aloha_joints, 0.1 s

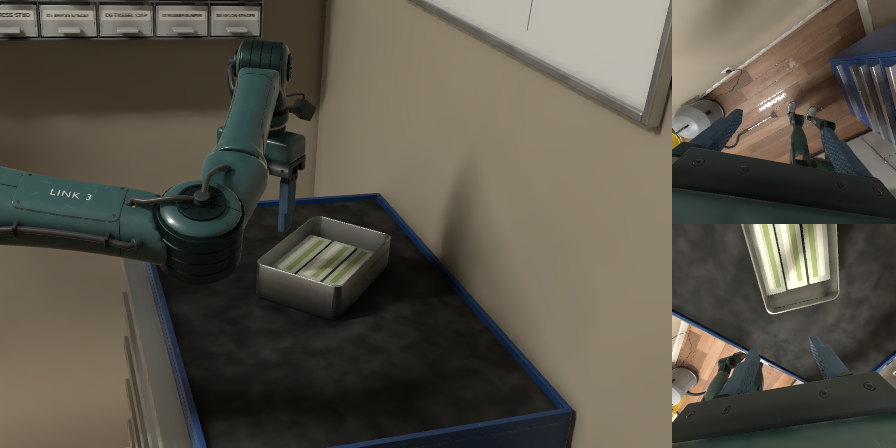R joints 73 66 -55 92 -96 110 22, 456 -415 1116, 0 0 -100, 2 -100 0, 70. L joints 105 66 -80 108 -76 110 -135, 399 318 1194, 0 0 -100, 0 -100 0, 110. Torso joints 480. Camera -445 -947 1608, 82 38 -43, 45 -89 7
[1.829, 1.152, -1.397, 1.891, -1.330, 1.921, -2.349, 1.00, 1.277, 1.157, -0.959, 1.612, -1.684, 1.912, 0.381, 0.64, 0.480]

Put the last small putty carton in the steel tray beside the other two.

done
